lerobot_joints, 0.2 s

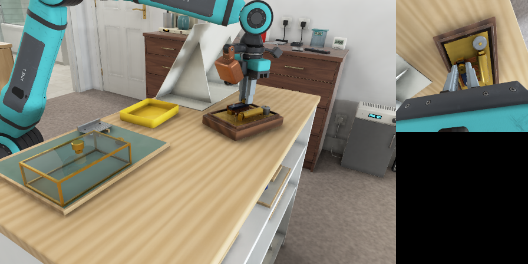R joints -18 21 80 0 79 137, 828 244 73, 0 0 -100, 87 -49 0, 18. Camera 1044 -548 334, -38 82 -42, 90 44 5
{"j1.pos": -17.7, "j2.pos": 20.9, "j3.pos": 80.0, "j4.pos": -0.1, "j5.pos": 78.9, "j6.pos": 137.0, "grip.pos": 16}

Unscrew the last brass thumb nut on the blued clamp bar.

{"j1.pos": -17.7, "j2.pos": 20.9, "j3.pos": 79.8, "j4.pos": -0.1, "j5.pos": 79.0, "j6.pos": 101.9, "grip.pos": 11}
